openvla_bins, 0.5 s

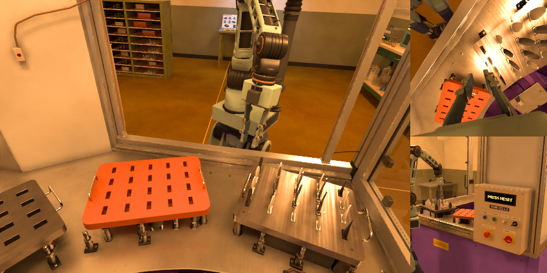R 145 6 737, -12 88 46, 74 39 -56, 30. Base. Camera 637, 3 -84 -54

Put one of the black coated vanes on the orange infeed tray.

166 157 153 131 117 121 55 128 128 128
